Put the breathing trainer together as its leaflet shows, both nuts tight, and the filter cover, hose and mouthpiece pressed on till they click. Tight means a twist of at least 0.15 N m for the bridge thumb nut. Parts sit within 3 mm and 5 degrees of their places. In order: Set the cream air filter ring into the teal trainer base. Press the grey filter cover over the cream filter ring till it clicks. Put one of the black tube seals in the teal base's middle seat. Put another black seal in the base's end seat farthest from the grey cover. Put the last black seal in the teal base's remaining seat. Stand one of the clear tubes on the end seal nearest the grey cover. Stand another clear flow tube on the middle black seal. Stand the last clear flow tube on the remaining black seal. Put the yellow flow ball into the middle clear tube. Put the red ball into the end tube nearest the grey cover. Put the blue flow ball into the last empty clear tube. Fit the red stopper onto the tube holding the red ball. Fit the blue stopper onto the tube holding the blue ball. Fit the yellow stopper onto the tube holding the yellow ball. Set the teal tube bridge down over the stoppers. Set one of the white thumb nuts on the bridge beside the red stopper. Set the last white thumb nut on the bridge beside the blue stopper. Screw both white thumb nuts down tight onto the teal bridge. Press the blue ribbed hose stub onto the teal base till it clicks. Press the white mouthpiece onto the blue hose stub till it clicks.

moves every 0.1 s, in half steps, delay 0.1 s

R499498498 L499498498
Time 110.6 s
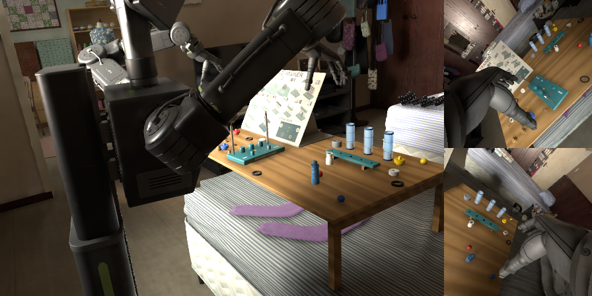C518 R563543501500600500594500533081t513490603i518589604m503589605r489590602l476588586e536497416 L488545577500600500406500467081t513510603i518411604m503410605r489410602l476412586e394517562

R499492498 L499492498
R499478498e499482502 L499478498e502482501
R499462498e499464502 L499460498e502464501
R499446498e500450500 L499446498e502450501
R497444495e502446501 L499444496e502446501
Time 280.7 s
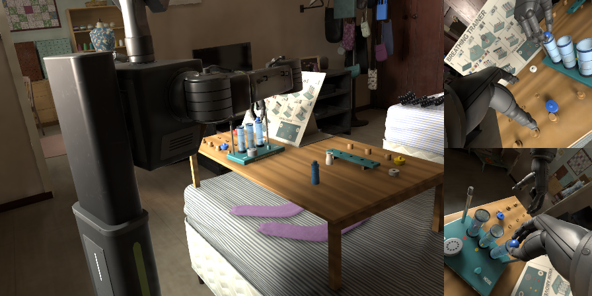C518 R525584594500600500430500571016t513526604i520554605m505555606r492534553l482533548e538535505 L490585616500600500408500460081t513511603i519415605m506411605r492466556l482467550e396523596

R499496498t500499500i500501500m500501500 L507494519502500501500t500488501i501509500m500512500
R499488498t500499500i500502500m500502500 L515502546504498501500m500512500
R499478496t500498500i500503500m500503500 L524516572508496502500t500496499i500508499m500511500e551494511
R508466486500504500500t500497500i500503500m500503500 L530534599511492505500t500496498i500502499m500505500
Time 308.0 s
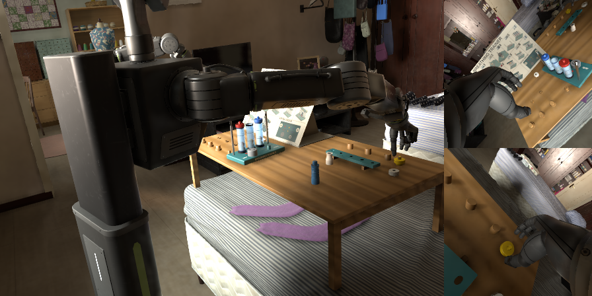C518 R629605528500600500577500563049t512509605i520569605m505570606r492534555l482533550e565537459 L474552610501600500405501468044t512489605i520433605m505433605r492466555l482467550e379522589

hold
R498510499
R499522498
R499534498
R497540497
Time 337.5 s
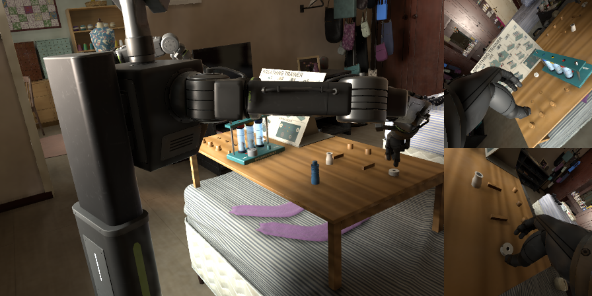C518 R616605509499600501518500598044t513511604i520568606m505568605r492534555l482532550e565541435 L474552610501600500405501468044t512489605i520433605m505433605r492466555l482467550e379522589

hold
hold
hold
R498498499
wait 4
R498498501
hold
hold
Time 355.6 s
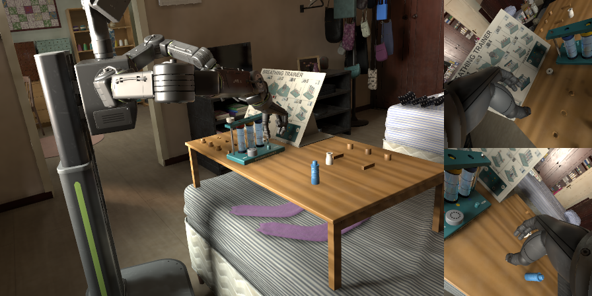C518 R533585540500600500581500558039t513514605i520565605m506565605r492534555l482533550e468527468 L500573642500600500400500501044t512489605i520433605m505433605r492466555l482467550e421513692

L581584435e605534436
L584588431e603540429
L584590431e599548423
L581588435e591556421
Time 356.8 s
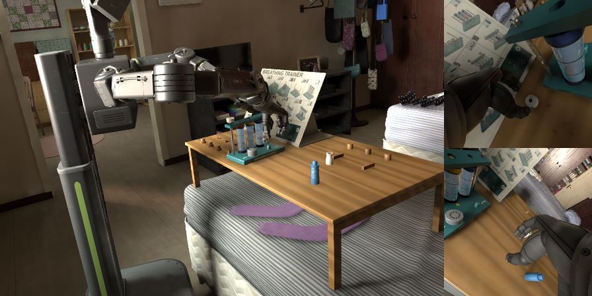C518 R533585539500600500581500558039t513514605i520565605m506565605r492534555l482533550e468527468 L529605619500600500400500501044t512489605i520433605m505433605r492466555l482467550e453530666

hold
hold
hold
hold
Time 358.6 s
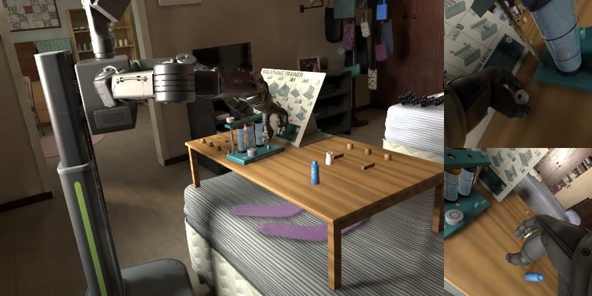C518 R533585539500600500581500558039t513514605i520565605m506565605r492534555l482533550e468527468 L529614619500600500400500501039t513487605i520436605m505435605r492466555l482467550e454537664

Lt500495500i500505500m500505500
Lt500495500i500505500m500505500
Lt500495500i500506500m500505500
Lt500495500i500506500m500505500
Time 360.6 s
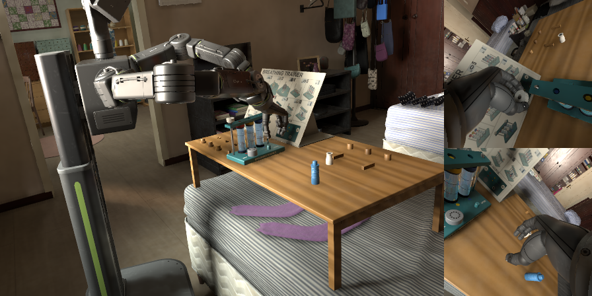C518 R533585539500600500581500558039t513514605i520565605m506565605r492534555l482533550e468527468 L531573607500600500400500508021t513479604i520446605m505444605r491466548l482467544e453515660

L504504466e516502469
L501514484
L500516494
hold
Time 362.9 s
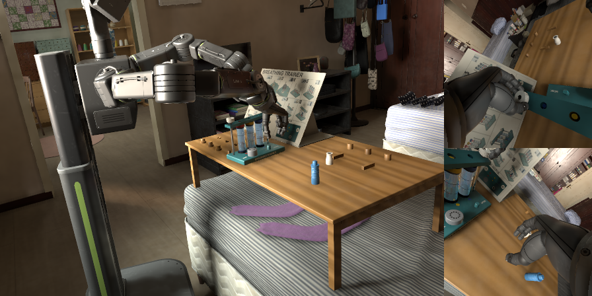C518 R533585540500600500581500558039t513514605i520565605m506565605r492534555l482533550e468527468 L533577600501600506400501510021t513479605i520446605m505445605r491466548l482466543e457516653

hold
hold
L498492501
L498486501
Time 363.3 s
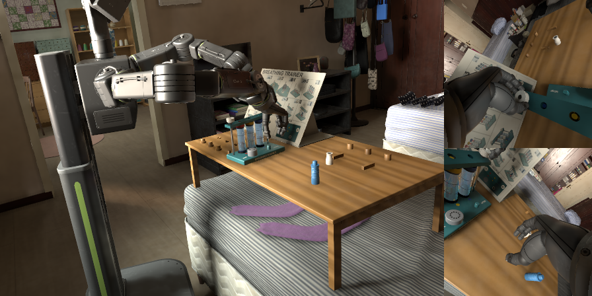C518 R533585540500600500581500558039t513514605i520565605m506565605r492534555l482533550e468527468 L533577600501600506400501510021t513479605i521446605m505445605r491465547l482465543e457515653

L498482501
L498482501
hold
hold
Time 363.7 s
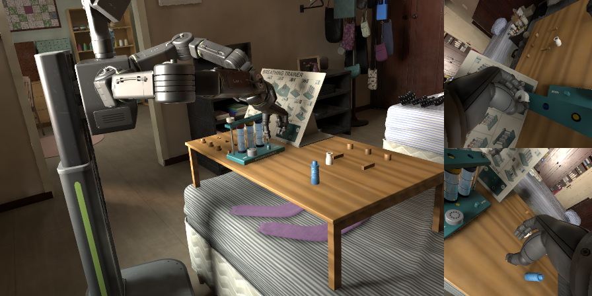C518 R533585539500600500581500558039t513514605i520565605m506565605r492534555l482533550e468527468 L533574600501600506400501510021t513479605i521446605m505445605r491465547l482465543e457515653

hold
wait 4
L496500501
L494504498
L494506498
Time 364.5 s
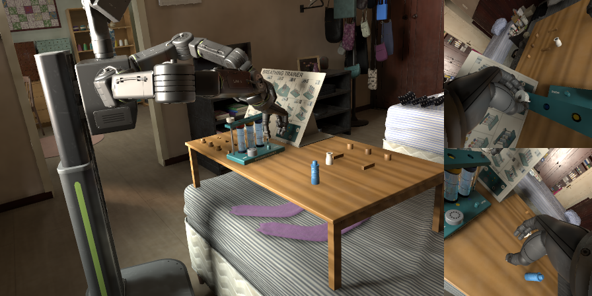C518 R533585539500600500581500558039t513514605i520565605m506565605r492534555l482533550e468527468 L533574600501600505400501510021t513479605i521446605m505445605r491465547l482465543e457514653

L496510499
L496512501
L498512501
L498512501
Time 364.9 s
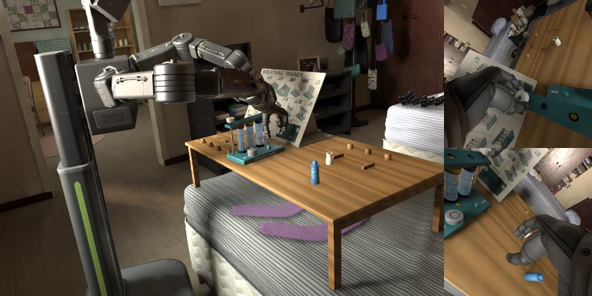C518 R533585539500600500581500558039t513514605i520565605m506565605r492534555l482533550e468527468 L533576599501600506400501510021t513479605i521446605m505445605r491465547l482465543e457515653

L498512501
L498512501
hold
hold
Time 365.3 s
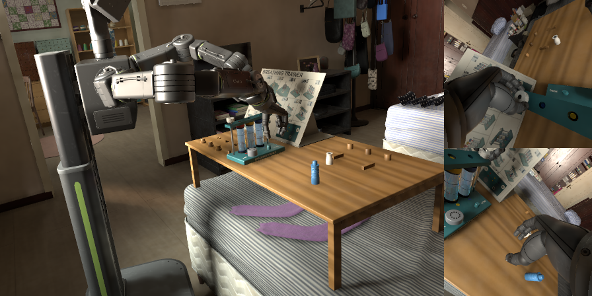C518 R533585540500600500581500558039t513514605i520565605m506565605r492534555l482533550e468527468 L533578600501600506400501510021t513479605i521446605m505445605r491465547l482465543e457516653

L498498501
hold
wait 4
R496488501t500499500i500501500m500501500 Lt501488497r500499500
R493476504t500494500i500506500m500507500 Lt500495499i499502500m500503499
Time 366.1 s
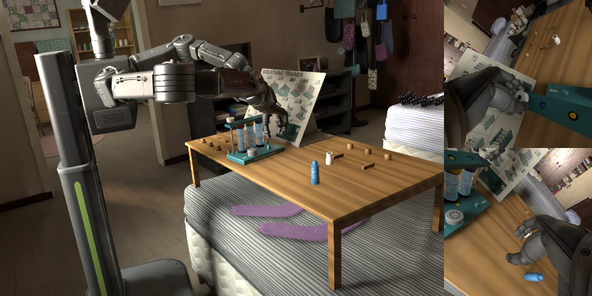C518 R533585540500600500581500558039t513514605i520565605m506565605r492534555l482533550e468527468 L533578600501600505400501510021t513479605i521446605m505445605r491465547l482465543e457516653

R478460512t500489500i500511500m500511500 Lt500501500i500499500m500499500r500501500
R459448525500498500500 Li500499500r500501500
R431448540500490500500 Lt500501500i500498500m500498500
R408456556500480500500 Lt500502500i500498500m500498500
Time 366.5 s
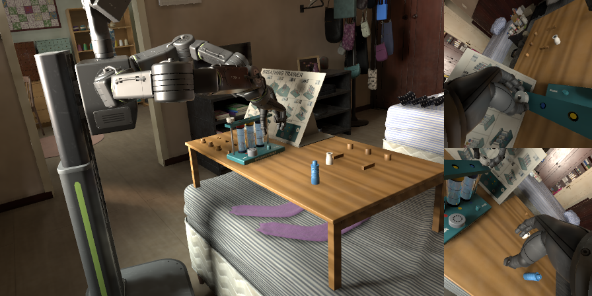C518 R532581540500600500581500558055t512506605i520573606m506573605r492534555l482533550e467526467 L533578600501600505400501510024t513481605i521445605m505444606r492465547l482465543e457516653

R395472570500470500500 Lt500504500i500496500m500496500
R392492580500460500500 Lt500508500i500490500m500491500r500500503l500501501
R404518588499456502500e529490530 Lt500505500r500501503l500501504
R417534594499452502500 Lr500501506
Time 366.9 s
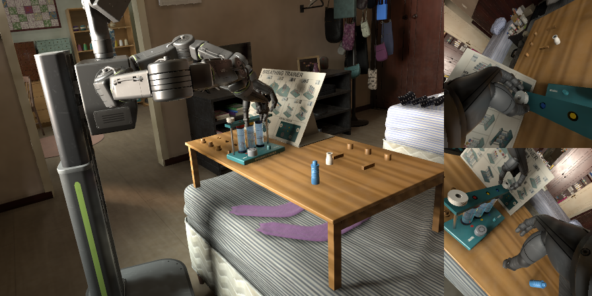C518 R517575550501600500573499568061t513503605i520576605m506576605r492534555l482533550e466525467 L533578600501600505400501510034t513485605i521440606m505438606r492465548l482466543e457516653

R431526596499454502500 Li499498500l501501505
R437508596500458500500 Lr500501503
R447478584500464500500 Lr500500502l500500503
R453458571502472501500
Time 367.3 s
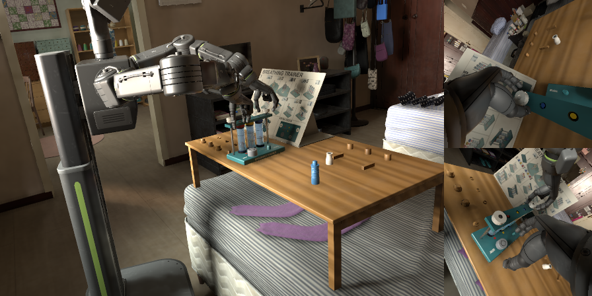C518 R506579564500600500555500584061t513502605i520576605m506576605r492534555l482533550e473523474 L533578600501600506400501510042t513488605i520434606m505434606r492467554l482467548e457516653

R462454555502480501500 Ll500500501
R470462545 Lr500500501
R479480529
R486494519
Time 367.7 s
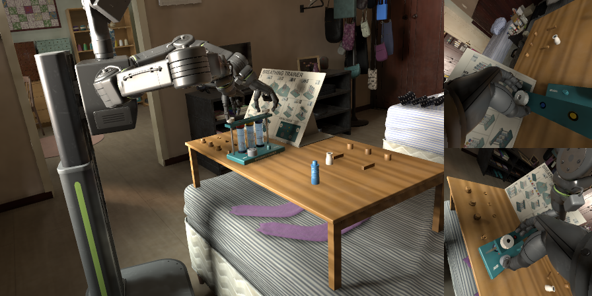C518 R500573574500600500544500590061t513502605i520576605m506576605r492534555l482533550e477520480 L533578600501600506400501510042t513488605i520434606m505433606r492466555l482467550e457516653

R493502510500500500500
hold
hold
hold
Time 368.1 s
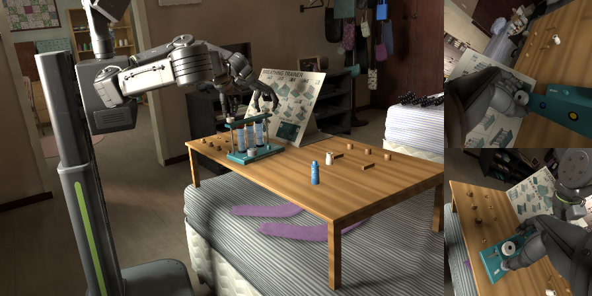C518 R498573577500600500543500590061t513502605i520576605m506576605r492534555l482533550e478519482 L533578600501600506400501510042t513488605i520434606m505433606r492467555l482467550e457516653

hold
Ri500501500
Rt500497500i499504500m499503500r500500503l500500501
Rt500492500i498507501m499507501r499501521l501497511
Rt500489499i498511499m498511500r497522542l499508532
Rt500491499m498510500r497547541l496535538
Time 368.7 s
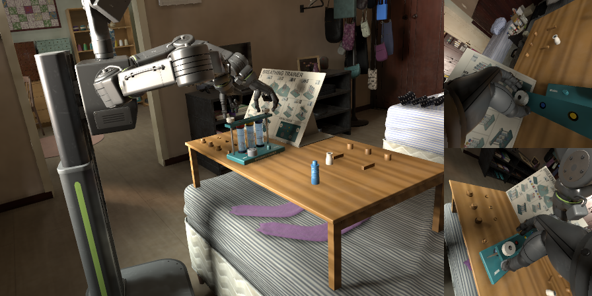C518 R498573577500600500543500590073t512497605i519583606m505581606r491533570l483530558e478519482 L533578600501600505400501510042t513488605i520434606m505433606r492467555l482467550e457516653

Ri499504499r499548523l493555522
Ri500502499r500534504l495545503
Rm500501500l499520495
Rt500499500r500507499l500507496
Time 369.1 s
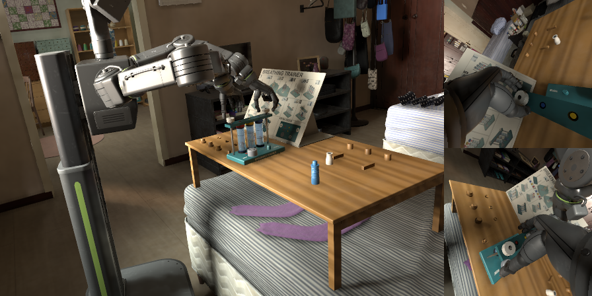C518 R498573577500600500543500590081t512490603i518588604m503589606r489583603l476581589e478519482 L533578600501600505400501510042t513488605i520434606m505433606r492467555l482467550e457516653

hold
hold
R498500499t500504501i500492501m500497499r500497500l500495502
R498502499t500509501i500486501m500491499r500491500l500490504
R496506499t500513501i500485501m500488500r500489500l500488503
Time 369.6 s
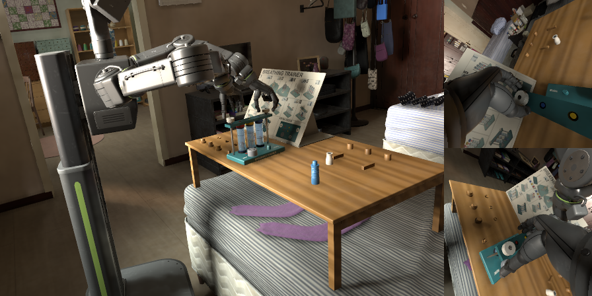C518 R498573577500600500543500590081t512491604i518584605m503587605r489587603l477580590e478519482 L533578600501600505400501510042t513488605i520434606m505433606r492467555l482467550e457516653

R496508499i500487500m500487500r500489500l499489501
R496512499i500489500m500487500r500489500l499498499
R496512499t500503498i500495500m500488500r500489500
R496512499t500503498i500497500m500495500r500494500l500499499
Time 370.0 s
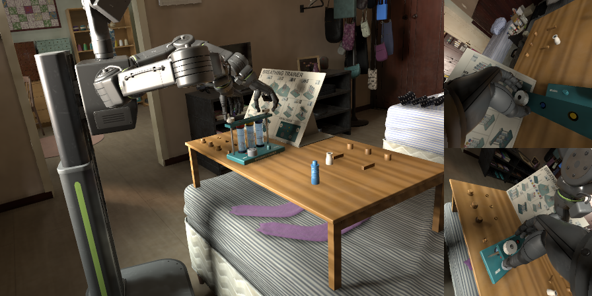C518 R498574576500600500543500590052t513504605i518567605m503570605r489573603l477569592e478520481 L533578600501600505400501510042t513488605i520434606m505433606r492467555l482467550e457516653

R496510499t500509499m500497500r500495500
Rt500503500i500497500l500498500
R496506501t500507500i500495500m500496500
R498506501t500504500i500500501m500499500
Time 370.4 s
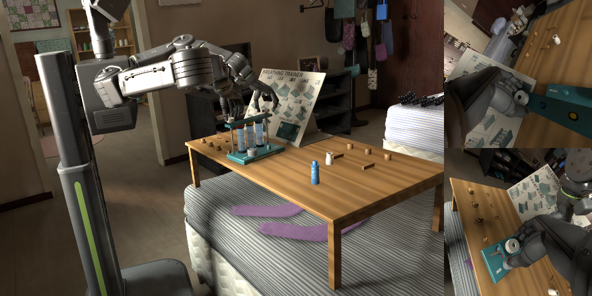C518 R498576576500600500543500590043t512510604i518564605m503566605r489566603l477567591e478521481 L533578600501600505400501510042t513488605i520434606m505433606r492467555l482467550e457516653

R498508501t500505500i500499500m500499500e503498505
R498510501t500501500i500502500m500501500
R498510501
hold
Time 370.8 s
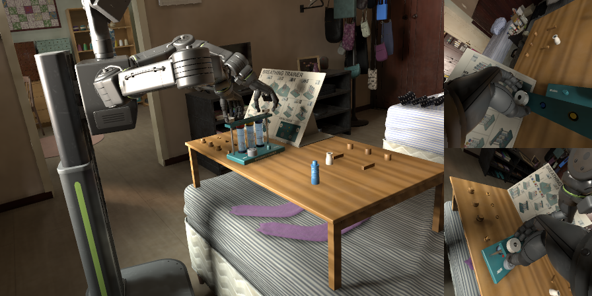C518 R498577576500600500543500590037t513514604i518564605m503564605r489566603l477567591e478521481 L533578600501600505400501510042t513488605i520434606m505433606r492467555l482467550e457516653

hold
hold
hold
R498500501500486500500t500502500i500498500m500498500r500497500l500497500 L497502503494486500500t500497500i500503500m500503500
R498500501498466499500t500504500i500497500m500499500 L496504505489466501500t500496499i500502499m500502499
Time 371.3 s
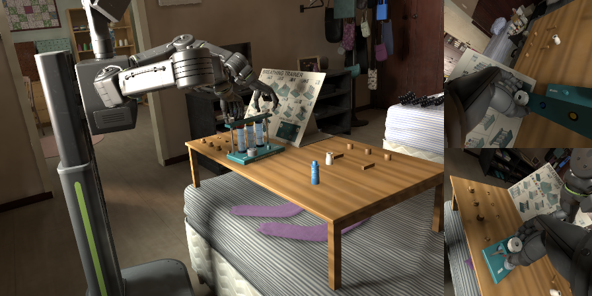C518 R498578576500600500543500590038t512514604i518565606m503565605r489566603l477567591e479521481 L533578600501600505400501509041t513488605i520434606m505434606r492467555l482467550e457516653

R498500499498434499500t500502500i500498500m500498500 L496504505487434500500t500491499i500505500m500505499r500499499l500500499
R498500501500408500500t500503500i500497500r500495499l500495500 L497502503492408500500t500496500i500504500m500505500r500499500l501500500
R498498501502402501500t501508499i500495499m500497500r500494499l500494500 L498500501496402499500t500497500i500504500e522494427
R498496501504410501500t500504500i500495500m500496500r500495500 L498498499500410500500t500497500i500505500m500504500r500500501e520490420
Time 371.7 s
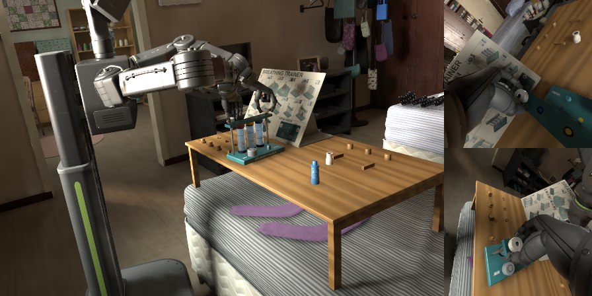C518 R498578576500600498517501598033t513517604i518562606m503563605r489562602l477563591e479522482 L533579600500600500401500483030t513481604i520439605m505438605r492466555l482467550e459517650

R498496501504438501500t500503500i500495500m500495500r500495500l500495500 L498496499501438498500t500496500i500505500m500505500
R497496503502468501500t499497500i500501500m500496500r500495500l500495500 L496496501502468499500t500496500i500505500m500505500
R497498503500510500500m500496500r500495500l500495500 L495498503501510498500t500501500i500505500m500501500
R498498501498548499500t500498500m500495500r500495500l501495500 L497498503500546500500t501498499i500501499m500502499
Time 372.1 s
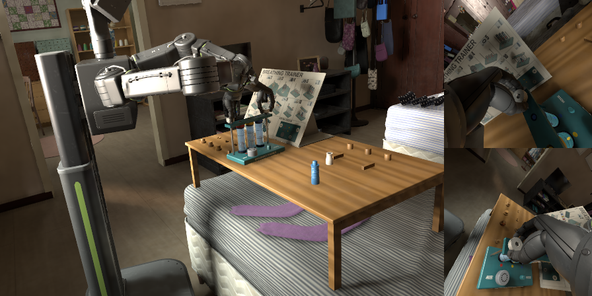C518 R498578576500600500479500598026t513520604i518559605m503557605r489554602l476555591e481526484 L533579600500600500415500447024t512479605i520444606m505442606r492466556l483467550e461515641

R498500499498586499500m500495500r500495500l501495500e483464480 L498498501500586500500t501491498i500503499m500505498r500500499l500500499e483502564
R496500499498614499500t500504500i500498500m500500499r500501500l500501500 L496498501500614500500t501485496i499505498m500507497r500500497l500500498
R496500501501634498500t501510498i500495499m500498498 L496498501500636500500t500484496i499507498
R496498501503646497500t501515497i500492498m500496498 L498498501498648499500m500507498r500500498l500500498
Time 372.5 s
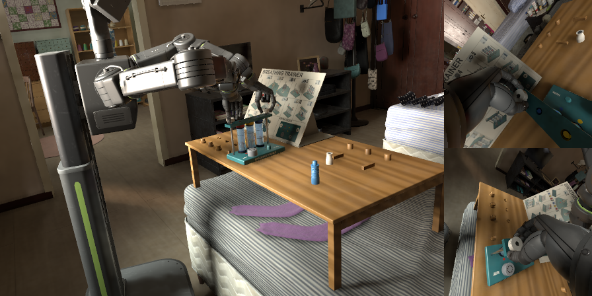C518 R498579576499600497522503598025t513520604i518559605m503558606r489551602l477552592e479522482 L533579600499600500401499487021t514478604i520444605m505444605r492466554l483467549e459515648

R498496501504650495500 L499496502499650498500t500486496r500500498l500500498
R499494504504652495500i499492498m501493498r500499500l500499500e538464583 L501496502497650497500i499507498r500500498
R499494504504652495500e537426624 L501496502495650496500r500500498l501500498
R499494502502652494500e525388658 L501498502495650496500
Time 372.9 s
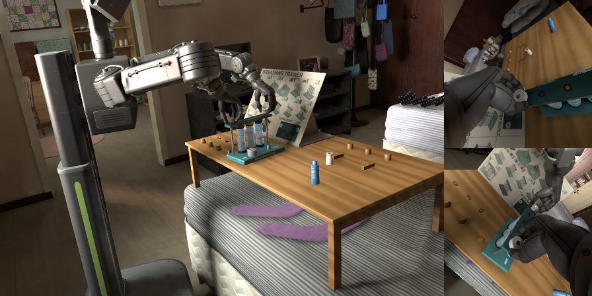C518 R498579576497600498584503554021t513524604i518558605m503558605r489552602l477553592e482519488 L533579600498600502421497561021t514478604i520445605m505444605r492466551l482467547e456524659

R500494500500638494500e505376662 L499496502492638498500t499485496r500500498l500500498
R501494498498618493500e488386651 L498496501492618498500
R499494496497582495500e481418609 L496496499494582498500t496485496r500500498
R499494496t500509498i499493499m500494499 Lt496488497m499506498
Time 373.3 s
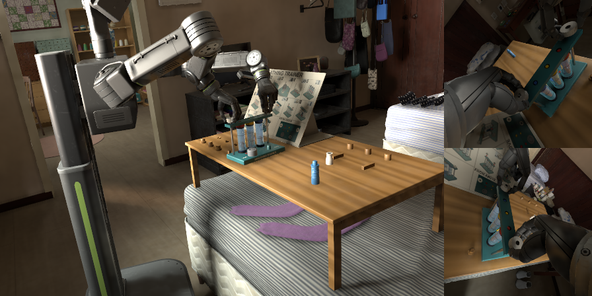C518 R498579577498600501600502493021t513524604i518558605m504557605r489552602l477553592e485502510 L533579600499600502473498596021t516477604i520444605m506444605r492466549l482467545e461534649

R499496496499502498500t500504499i500497499m500498499e480460525 L496498499498502499500t499496499i500503499m500503499
R499496498499462498500t499500500i500500499m500501500e481470488 L496498499500462500500t501501500i500500499m500501500r500500501e486492546
R498498499498420499500t500499500i500501500m500502500r500501500l500501500 L496498501500420500500t501501500i500499500m500499500
R496498499500386500500t499499500i500502500m500502500r500503500l500503500e493532385 L496498501500386500500t501501500i500498501m500498500
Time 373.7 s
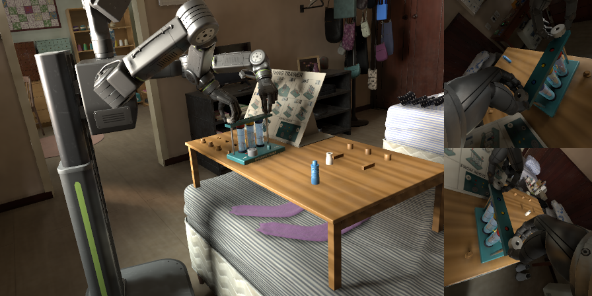C518 R498579576500600500599500485023t514522604i518559605m503558605r489552602l477553591e482494517 L533579600500600501480499598024t515479605i520443605m506443606r492466549l482467544e462535646

R496498499500364500500t499498500i500503501m500503500r500504500l500504500e497572351 L494498498498366499500t500502500i500498501m500497500e464426577
R497498497502354501500t499497500i500503500m500503500r500504500l500504500e491588345 L495498496497356497500t500504500i499497500m500496500
R499498496502354499500i500501500e484586368 L493498496495358496500
R499498496502358499500t500497500r500504500l500505500 L492498498495362496500t499502500m500497500r500500502l500500501
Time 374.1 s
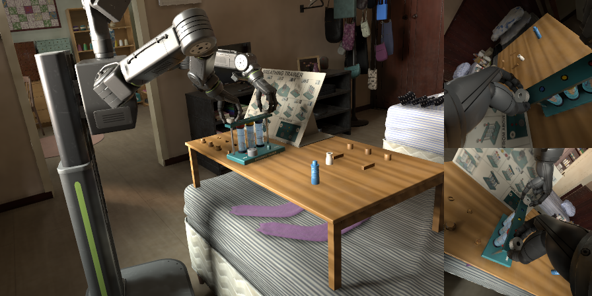C518 R497579576498600498586503551029t513520604i518562605m503562606r489556602l477557592e480500499 L533579600499600503422497562030t515482605i520439606m505439606r492466549l482467544e457525658

R501496498505364497500t500497500r500507500l500507500e484544435 L494498500495366496500t498501500i500499500e509436444
R504496501505368497500e497560455 L498498501497368497500t498501500l500500503e518470434
R505494504507374498500t500502500i499498500m500499499r500497500l500497500e511584472 L501498502499372496500t498497500i500502500m500503500r499500505l500500505
R503494503509384498500t500505500i499496500r500495500 L502496501501384496500t499495500i500505500m500506500
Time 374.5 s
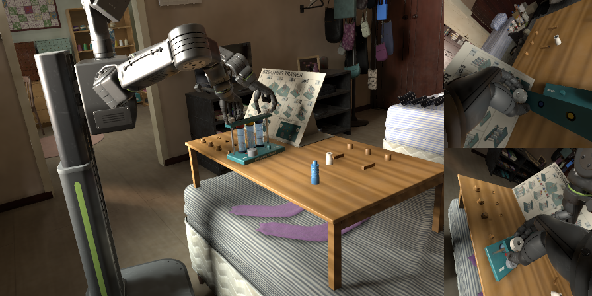C518 R497579576499600496531504595032t513517604i518562605m503562606r489562602l477564592e478509486 L532579600498600499400498497033t514483605i520438605m505437606r492466552l482467547e457513652

R499494502508398500500i500496500r500495500l500494500 L500496500502398499500t499495500i500505500m500506500r500500503
R497496503506428502500t500504500i500496500r500495500l500495500 L496496499502428499500t500495500i500505500m500506500
R495496503504462501500t499503500i501500500r500495500l500495500 L496496501502460499500t501500500i500505500m500506500
R497498503502504501500t500501500i500499500r500499500l501500500 L496498501500504500500i500505500m500501499
